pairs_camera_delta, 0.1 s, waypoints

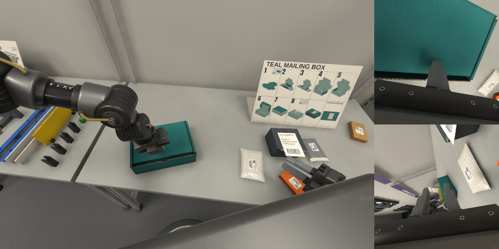R 355 136 553, -65 -47 61, 7 75 65, 30. L -100 93 615, 22 41 89, 94 -33 -8, 0. Head -14 52. Camera 651, 0 -61 -79

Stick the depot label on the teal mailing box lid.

R: position x=+26 y=+10 z=+0 rotation rx=+1.3 ry=+3.3 rz=+3.1 | L: position x=+0 y=-3 z=-3 rotation rx=+0.3 ry=+0.0 rz=-0.2 | head pan=-0.9 tilt=-0.2
